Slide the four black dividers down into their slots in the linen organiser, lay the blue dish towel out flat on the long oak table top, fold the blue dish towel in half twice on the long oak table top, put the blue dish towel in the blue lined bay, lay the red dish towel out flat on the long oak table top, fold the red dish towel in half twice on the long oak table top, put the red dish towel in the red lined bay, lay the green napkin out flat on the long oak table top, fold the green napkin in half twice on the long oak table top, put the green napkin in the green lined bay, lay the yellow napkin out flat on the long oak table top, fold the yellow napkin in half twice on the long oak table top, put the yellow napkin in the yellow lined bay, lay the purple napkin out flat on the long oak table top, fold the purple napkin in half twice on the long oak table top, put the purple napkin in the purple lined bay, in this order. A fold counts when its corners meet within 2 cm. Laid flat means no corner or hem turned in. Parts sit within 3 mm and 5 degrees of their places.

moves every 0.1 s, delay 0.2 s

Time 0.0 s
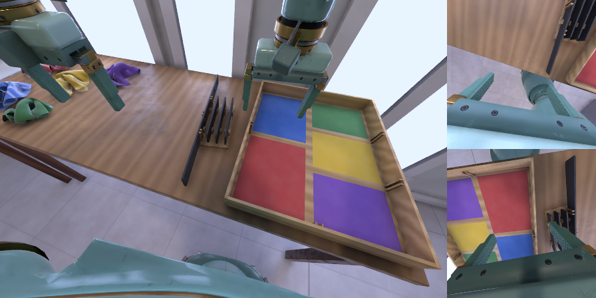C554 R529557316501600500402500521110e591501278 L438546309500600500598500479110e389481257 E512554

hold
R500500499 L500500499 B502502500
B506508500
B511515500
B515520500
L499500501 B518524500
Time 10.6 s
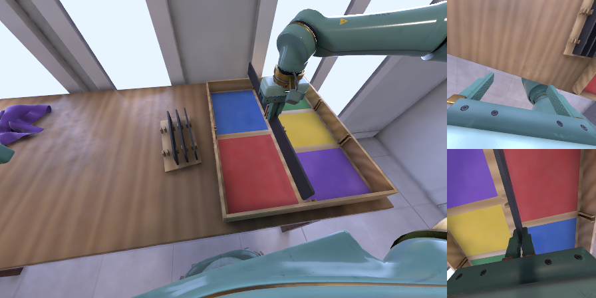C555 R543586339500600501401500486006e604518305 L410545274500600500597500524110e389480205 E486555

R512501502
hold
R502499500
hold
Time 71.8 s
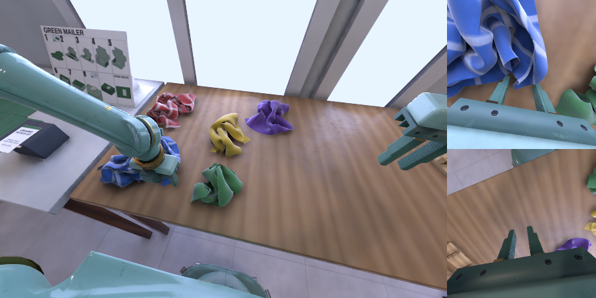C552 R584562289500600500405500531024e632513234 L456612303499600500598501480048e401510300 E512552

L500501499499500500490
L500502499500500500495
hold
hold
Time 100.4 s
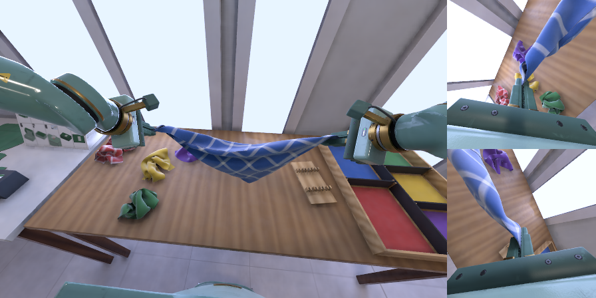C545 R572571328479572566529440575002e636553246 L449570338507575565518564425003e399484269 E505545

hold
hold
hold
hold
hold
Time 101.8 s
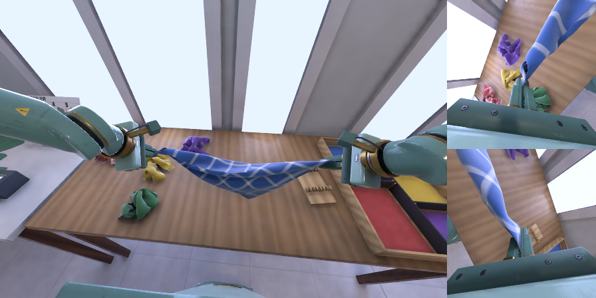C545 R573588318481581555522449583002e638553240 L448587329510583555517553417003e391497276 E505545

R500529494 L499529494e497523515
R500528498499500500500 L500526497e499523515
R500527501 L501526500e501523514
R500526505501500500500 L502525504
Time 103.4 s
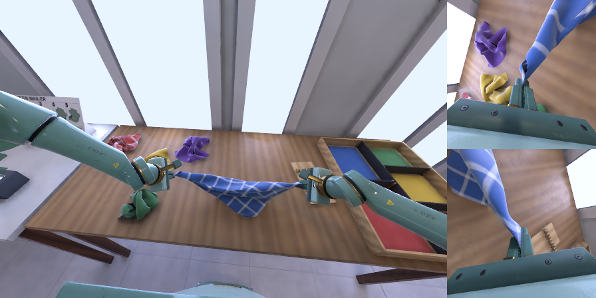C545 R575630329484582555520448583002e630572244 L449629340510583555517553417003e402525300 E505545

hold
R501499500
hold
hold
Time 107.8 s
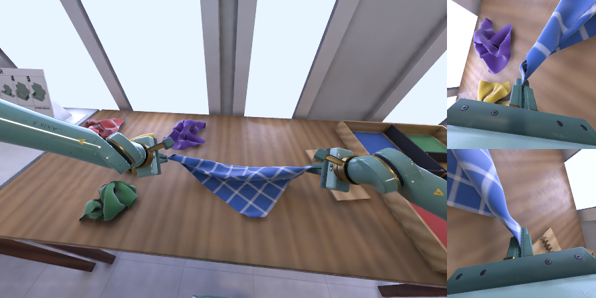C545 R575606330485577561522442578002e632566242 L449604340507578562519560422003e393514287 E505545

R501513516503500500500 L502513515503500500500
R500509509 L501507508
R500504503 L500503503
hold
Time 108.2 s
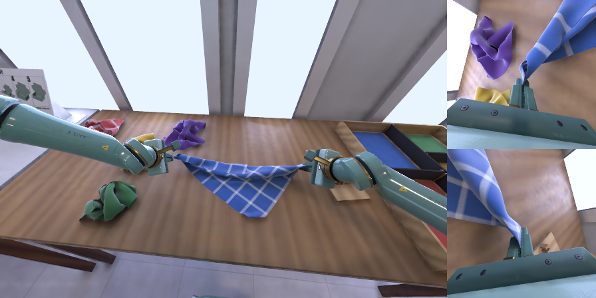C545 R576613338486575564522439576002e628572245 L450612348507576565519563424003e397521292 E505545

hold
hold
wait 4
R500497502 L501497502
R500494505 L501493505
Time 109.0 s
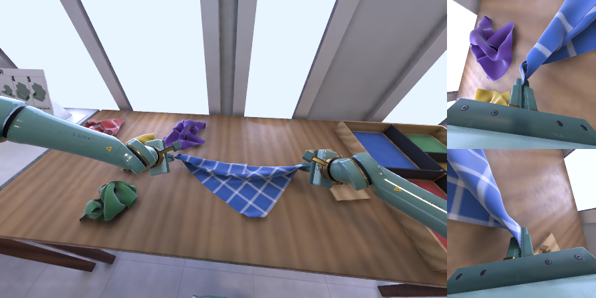C545 R576615339485575565522439576002e628572246 L450613350507576565519563425003e397522293 E505545

R501489509 L501488509
R502484512 L501485512
R501482515501500500500 L502483514
R501482516 L501481516e503492499
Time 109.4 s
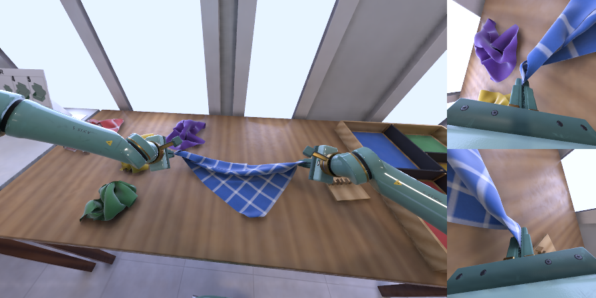C545 R576611343485575565522439576002e627572248 L450609353507575565519563425003e398520293 E505545

R501483516 L501482516e499497498
R500484514 L500484515501500500500e501496499
R500488510 L500488511e503495500
R502491506 L500491506e503496500
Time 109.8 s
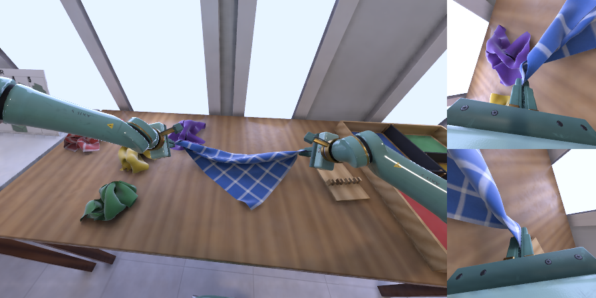C545 R576604350485574565522438576002e626570253 L451602360507576565519563425003e399516293 E505545

L500495502e501499500
hold
L499499500
hold
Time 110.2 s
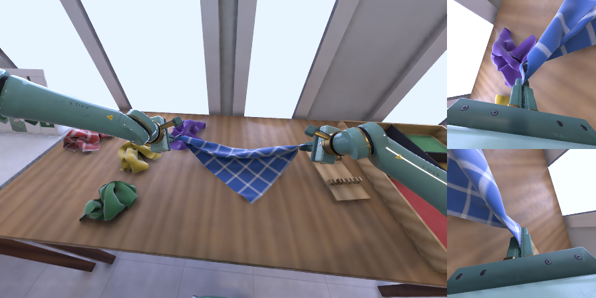C545 R577601352486574565522438575002e625569256 L451599362507575566519564425003e400514292 E505545

hold
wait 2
R499503500 L501501498
R498508499 L502504497
R497515498 L502509496
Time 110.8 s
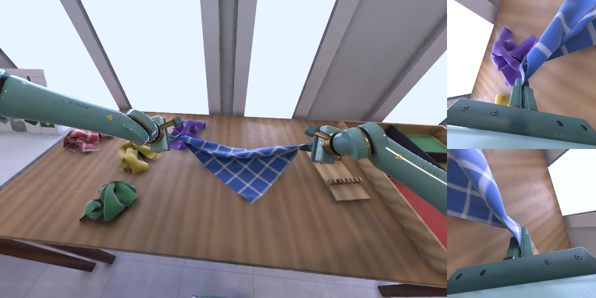C545 R577601352486574565522438575002e625569256 L451599362507575566519564425003e400514292 E505545

R496521498 L502512495
R496524498 L502514493
R496523497 L503513493
R497518497 L503510494
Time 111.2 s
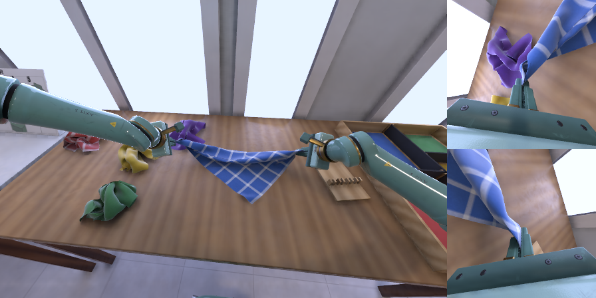C545 R575609351485574565522438575002e624572255 L452604360507575566519564425003e400516293 E505545

R498511499 L501506496
R499505499 L500503498
hold
hold
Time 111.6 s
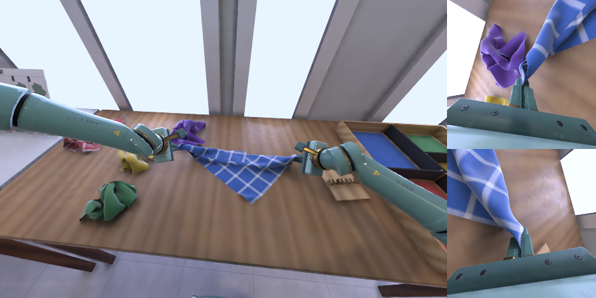C545 R574616351485574565522438575002e622575254 L453608358507575566519564425003e400520294 E505545

hold
hold
R500499500500500500534
hold
hold
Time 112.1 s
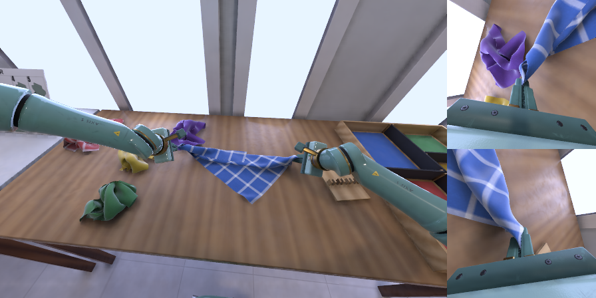C545 R574616351485574565522438575003e622576254 L453608358507575566519564425003e400520294 E505545

hold
hold
hold
R502497498499500500500
R505494496
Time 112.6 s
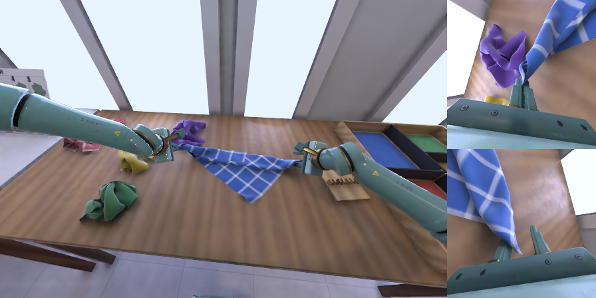C545 R574616351485574565522438575036e622576254 L453608358507575566519564425003e400520294 E505545

R509488494498500500500
R512484492496499500500
R511483490495499500500
R507484488495499500500
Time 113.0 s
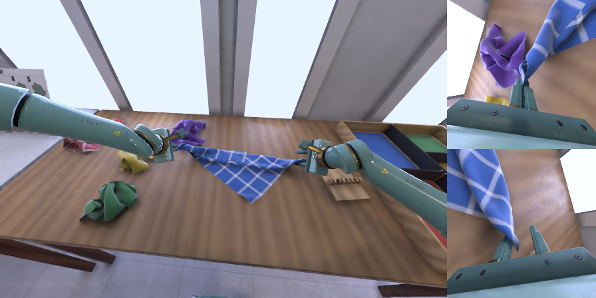C545 R577612349485576563522440577036e624573253 L453608358507575566519564425003e400520294 E505545

R498487486493503501500
R488491484490507501500
R477496482489509501500
R471498481488511500500
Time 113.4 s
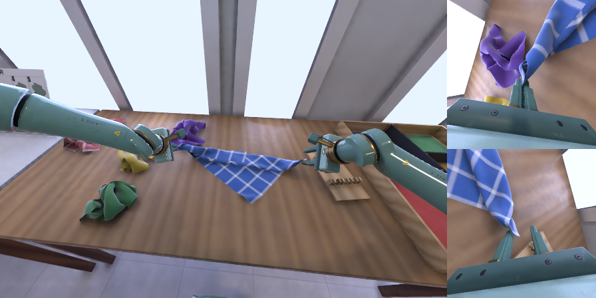C545 R578606343486582556525448582036e627568252 L453608358507575566519564425003e400520294 E505545

R468500481488512500500
R466500481488511501500
R466499481488511501500e483489529
R466499481488511500500e483481531
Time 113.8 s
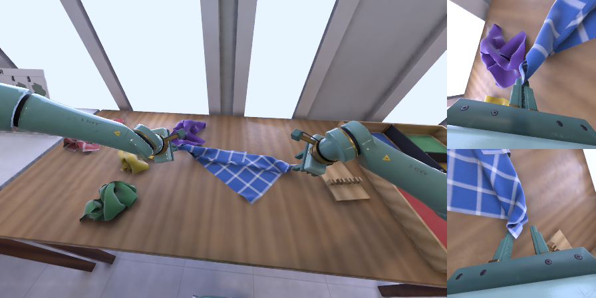C545 R566606335493590543539463584036e623567261 L453608358507575566519564425003e400520294 E505545

R467499480488511500500e481481530
R467499480488511501500e479483527
R467499480488511501500e477486525
R467498480487511501500e475489523
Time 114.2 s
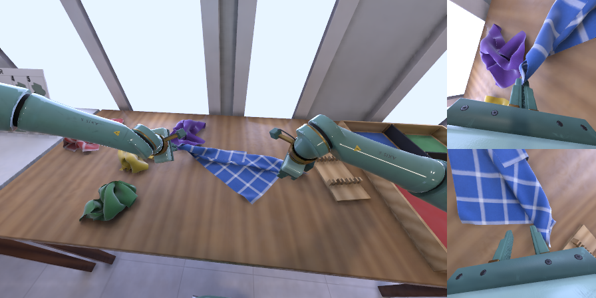C545 R551606327499596527553478582036e615561273 L453608358507575566519564425003e400520294 E505545

R467499480487511501500e474492521
R468500481489510501500
R473505483491509500500
R480509488493507500500
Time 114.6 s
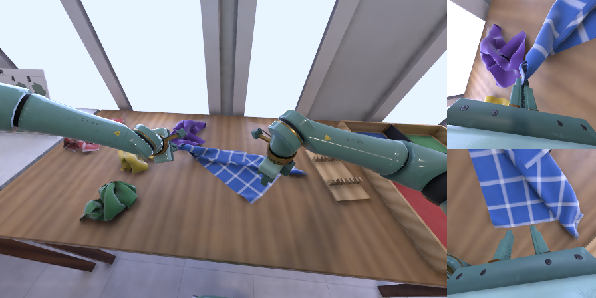C545 R537606318501600508567494574036e604556284 L453608358507575566519564425003e400520294 E505545

R489515492496503501500
R496519496498501501500
R500516498
R500511499
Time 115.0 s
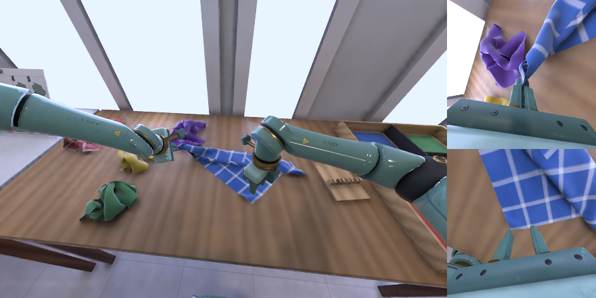C545 R529611313500600499573500569036e596559287 L453608358507575566519564425003e400520294 E505545

hold
hold
hold
R501502500
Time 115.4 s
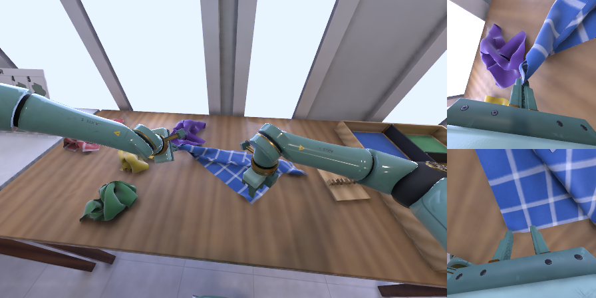C545 R529615313500600499573500569036e596562287 L453608358507575566519564425003e400520294 E505545

R501505499
R501509499
R500512499
R500512499
R500510500
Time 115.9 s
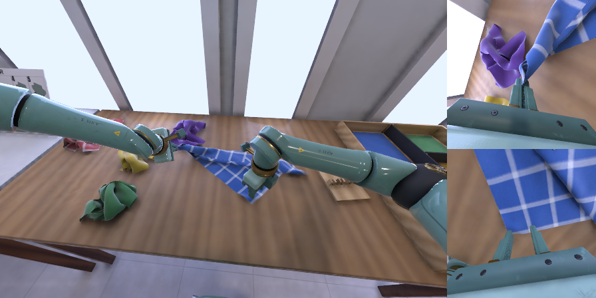C545 R529617313500600499573500569036e596564286 L453608358507575566519564425003e400520294 E505545

R500508500e500499501
R500505500e501496502
R500503500
R501502500
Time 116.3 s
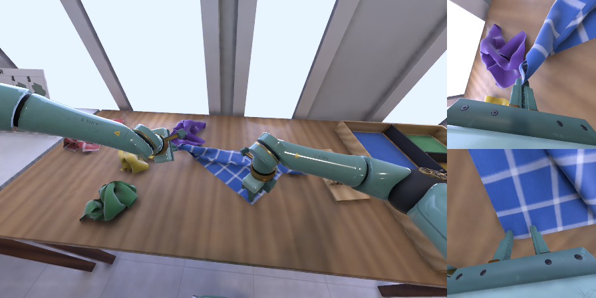C545 R529622313500600499573500569036e596565286 L453608358507575566519564425003e400520294 E505545

hold
hold
R500502500500500500497
R500502500500500500496
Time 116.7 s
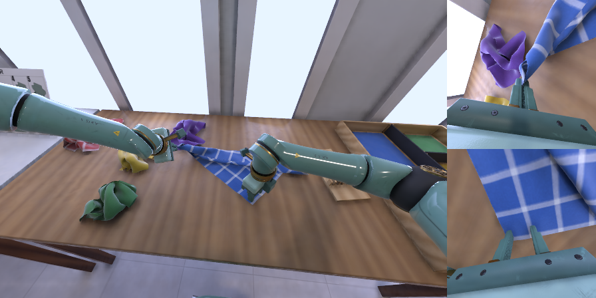C545 R529622313500600499573501569036e596565286 L453608358507575566519564425003e400520294 E505545

hold
R501502500500500500497
hold
R500502499500500500497
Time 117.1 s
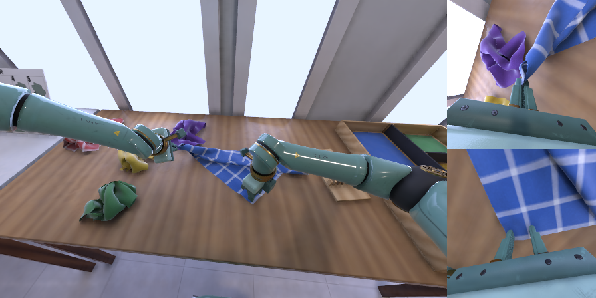C545 R529622314500600499573501569029e596565286 L453608358507575566519564425003e400520294 E505545

hold
R500502499500500500497
hold
R500502499500500500497
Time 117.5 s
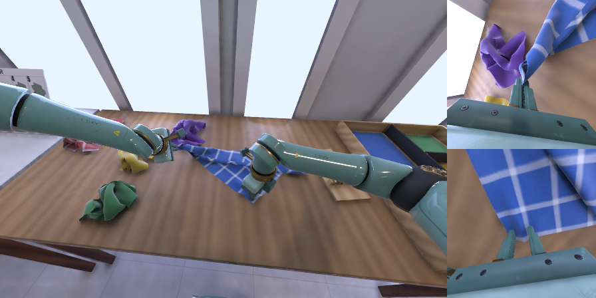C545 R529622314500600499573500569024e596565286 L453608358507575566519564425003e400520294 E505545

hold
R500502499500500500497
hold
R500502499500500500497
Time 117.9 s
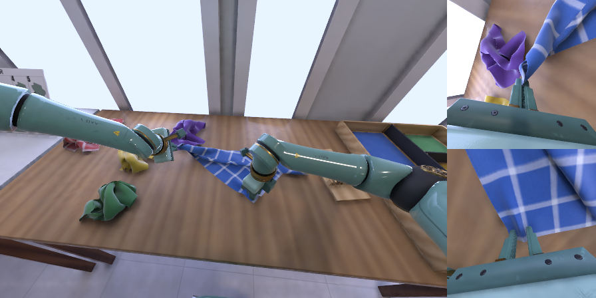C545 R529622314500600500573500569018e596565286 L453608358507575566519564425003e400520294 E505545

hold
R501502499499500500497
hold
R500502499500500500497
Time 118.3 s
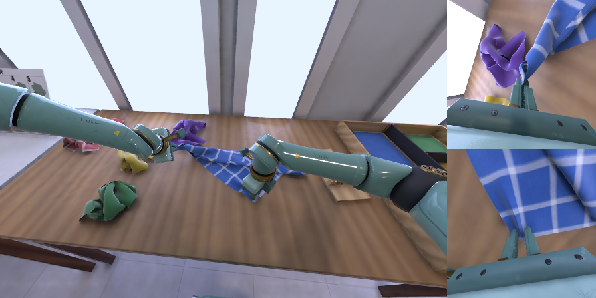C545 R529622314500600500573500569013e596565286 L453607358507575566519564425003e400520294 E505545

hold
R500502499500500500497
hold
R500502499500500500497
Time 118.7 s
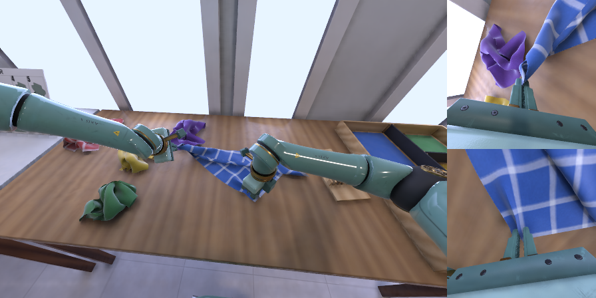C545 R529622314500600500573500569003e596565286 L453607358507575566519564425003e400520294 E505545

hold
hold
R501502499499500500508
hold
hold
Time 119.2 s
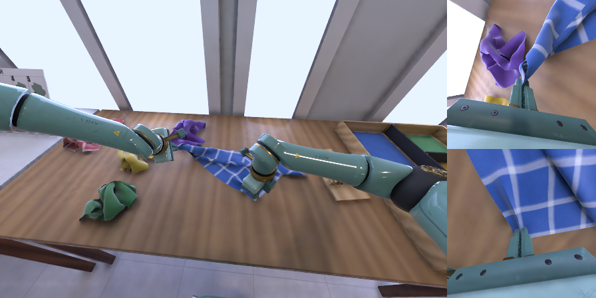C545 R529622314500600500573500569002e596565286 L453607358507575566519564425003e400520294 E505545

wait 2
R500502499500500499490
hold
R500502499500500500500
hold
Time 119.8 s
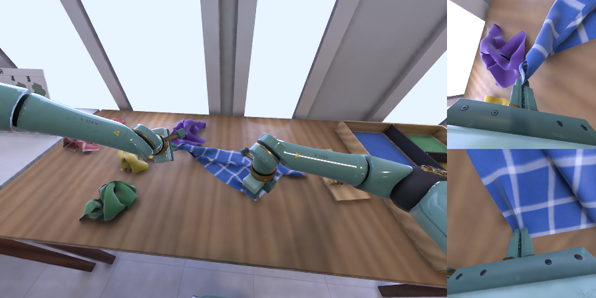C545 R529622314500600499573500569002e596564286 L453607358507575566519564425003e400520294 E505545

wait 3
R501498500500499499500 L501497499
R501493501501498499500 L502493499
R501484502502497499500 L502487498
R502476503502496498500 L503482496
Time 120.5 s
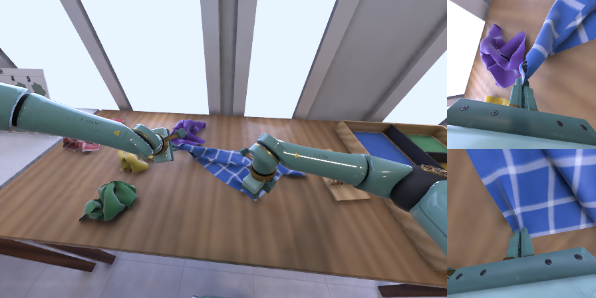C545 R530622313501600500572500569002e596564286 L453607358507575566519564425003e400520294 E505545

R502472504502494497500 L504479496
R502472505503494497500 L504479497e498491495
R505470506504494497500 L505477498e495495494
R508467508505493497500 L505474498e496490493
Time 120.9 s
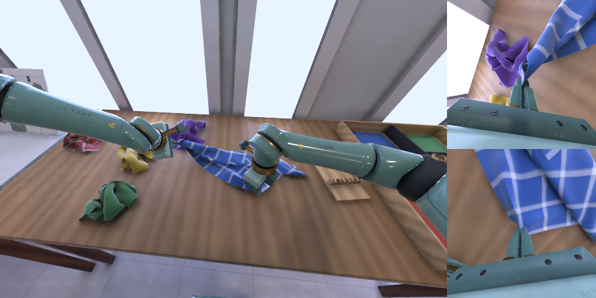C545 R530613315503600503568496574002e596557288 L454600357507575566519564425003e400514292 E505545

R512465511506492497500 L504470499e496487491
R515461514507491497500 L504464499e494488490
R516462513507491496500 L503466498e495489490
R514461515507491496500 L503467499e499485491
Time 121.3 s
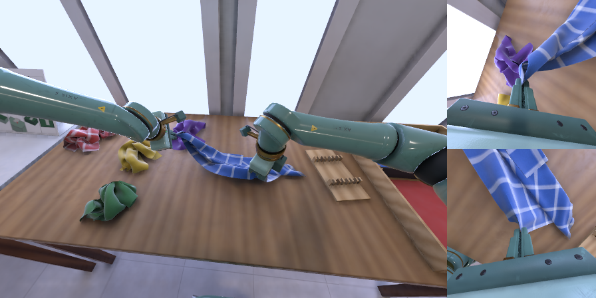C545 R534599319507599511559487580002e598546289 L456589357507575566519564425003e398510289 E505545

R515462516507491497500 L504467499e499487491
R515461516508491497500 L505465499e498491492
R515461515508491497500 L505466499e499492494
R514459515507491497500 L505465501e503487494
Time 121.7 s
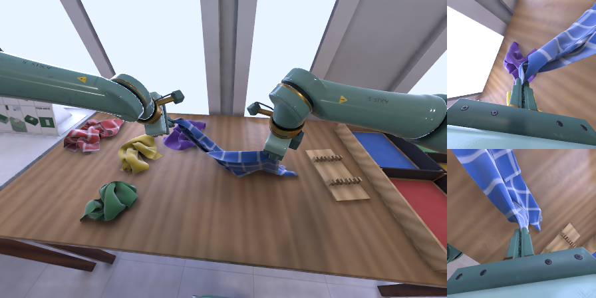C545 R540582326509597523547476585002e603534287 L458574356507575566519564425003e397505285 E505545

R514459515507491497500 L505465499e505485493
R515460516508491497500 L506466497e505485492
R516460516508492497500 L505465498e505485491
R515460515508491496500 L504464498e505486492
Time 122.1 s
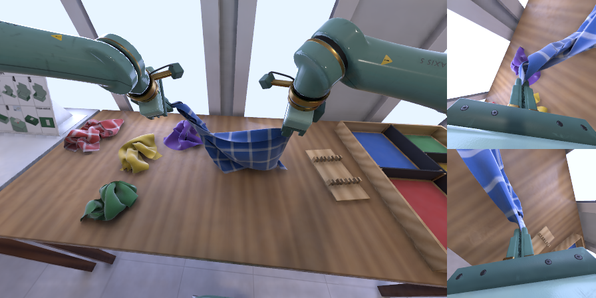C545 R547565333509593535533464587002e606524283 L460560356507575566519563425002e397500282 E505545

R515460515508491496500 L504465498e505487492
R514459516508491497500 L504465499e506487493
R514462516507492497500 L504467499e507489494
R514465515507492497500 L504469499e507489495
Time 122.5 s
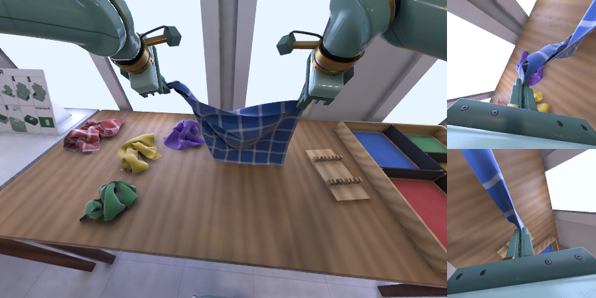C545 R553547340508588546520453586002e609516278 L462544355507575566519564425002e399493278 E505545

R510474510506494498500 L503477499e506492497
R506482506504496499500 L502485499e504495498
R502492503 L501493499
R500497501
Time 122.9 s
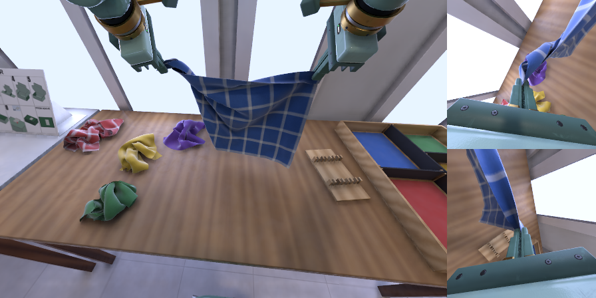C545 R559533346506583555508444583002e611512275 L463532355507575565519563425002e401489275 E505545

hold
hold
hold
hold
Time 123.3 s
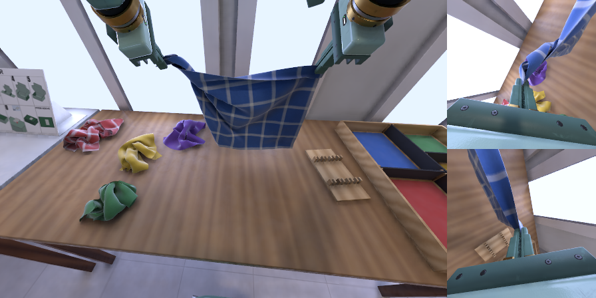C545 R560531347505582557506443582002e611511275 L464530355507575566519564425002e402488275 E505545

hold
hold
hold
hold
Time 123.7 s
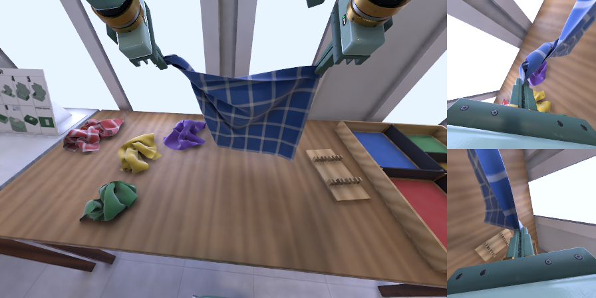C545 R559531347505582557506443582002e611511275 L464530355507575566519564425002e402488275 E505545

hold
hold
hold
hold
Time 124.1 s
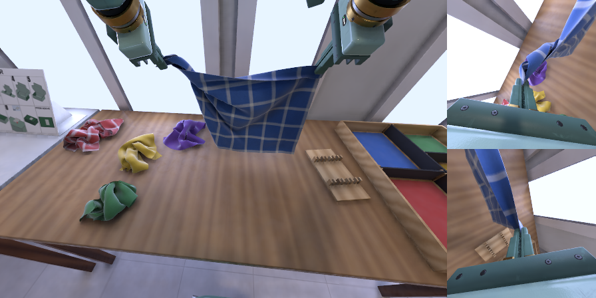C545 R559531347505582556507443582002e611511275 L464530355507575566519564425002e402488275 E505545

hold
hold
hold
hold
